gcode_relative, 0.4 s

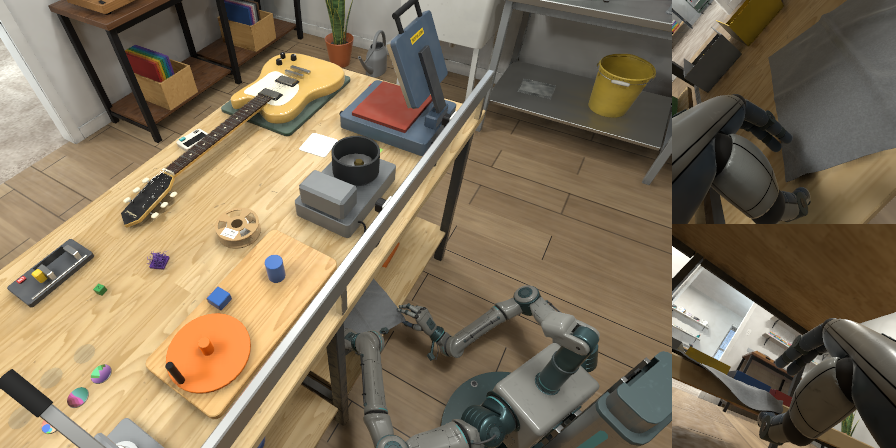R 566 102 232, 85 40 -34, 37 0 93, 48, tips 15 17 122, 24 79 123, 6 81 123, -9 31 78, -18 32 70. L 551 353 265, -1 -1 -100, -97 -24 1, 50, tips 15 -15 122, 24 -80 123, 6 -80 123, -9 -32 78, -18 -32 70. Camera -66 728 1782, 58 -32 -75, -53 -85 -4

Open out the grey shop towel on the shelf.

T1 G91 G1 X-4.2 Y-1.4 Z4.5 A-0.5 B5.8 C-0.9 S31.1
T1 M100 (thumb) 0.1 5.9 0.1
T1 M100 (index) -0.1 -6.2 0.0
T1 M100 (middle) 0.0 -9.1 0.1
T1 M100 (ring) -0.4 0.0 -1.6
T2 G91 G1 X0.0 Y0.0 Z0.0 A0.0 B0.0 C0.0 S50.5
